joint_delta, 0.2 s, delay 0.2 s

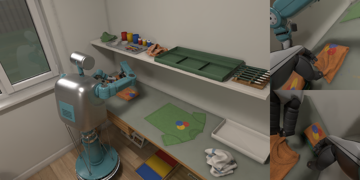R joints 94 14 -77 70 78 -68 -30, 619 -15 925, 23 -23 -95, 20 96 -19, 39, tips 15 20 124, 21 74 125, 4 74 125. L joints 58 17 -54 126 27 -93 41, 463 -11 923, 13 -12 -99, -84 52 -17, 39, tips 15 -20 124, 21 -74 126, 4 -74 125. Torso joints 234. Base. Camera -763 -1158 1875, 69 50 -52, 54 -83 -9

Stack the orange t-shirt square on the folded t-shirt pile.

R485513507506511496529502t500500500i500500500m500500500 L478434417508283382641502t500500500i500500500m500499500 B500500500
